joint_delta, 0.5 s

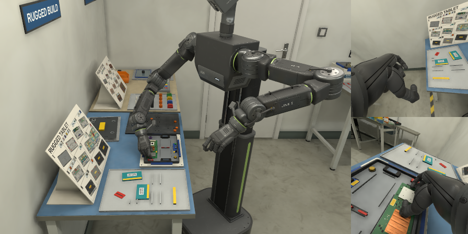R joints 31 33 -67 76 90 -43 -37, 410 -71 15, -33 19 -92, 50 87 0, 23, tips 14 14 91, 14 62 92, 6 37 57, -8 35 50, -18 34 45. L joints 76 104 -90 124 86 -36 27, 400 375 309, 0 -31 -95, -100 0 0, 30, tips 13 -10 91, 13 -69 92, 5 -37 62, -8 -33 56, -18 -32 49. Torso joints 872. Base. Camera 993 1017 875, -49 -74 -46, -84 54 3

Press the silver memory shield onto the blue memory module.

R506520503534503483510503t499497500i500502500m500500501r500500501l500500500 L500500500500500500500501t501500500m500500500r500500500l500500499 B500500500
